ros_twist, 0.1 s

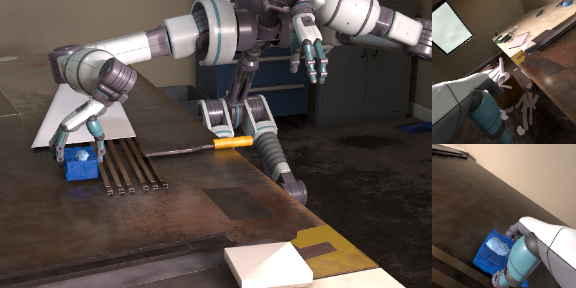R 520 -729 822, 0 0 -100, -7 -100 0, 83, tips 22 9 153, 30 112 155, 6 113 154. L 596 -80 1033, 0 0 -100, -100 0 0, 119, tips 21 14 152, 30 -130 154, 6 -130 154. Camera 2445 -1016 1469, -90 32 -30, 34 94 0

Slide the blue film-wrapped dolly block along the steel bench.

right_twist: {linear: {x: -0.002, y: 0.009, z: 0.018}, angular: {x: 0.00, y: 0.00, z: 0.00}}
right_gripper: {position: 0.067}
right_thumb: {thumb_x: 0.000, thumb_y: 0.000, thumb_z: 0.000}
right_index: {index_x: 0.000, index_y: 0.000, index_z: 0.000}
right_middle: {middle_x: 0.000, middle_y: 0.000, middle_z: 0.000}
left_twist: {linear: {x: 0.000, y: 0.000, z: 0.000}, angular: {x: 0.00, y: 0.00, z: 0.00}}
left_gripper: {position: 0.119}
left_thumb: {thumb_x: 0.000, thumb_y: 0.000, thumb_z: 0.000}
left_index: {index_x: 0.000, index_y: 0.000, index_z: 0.000}
left_middle: {middle_x: 0.000, middle_y: 0.000, middle_z: 0.000}
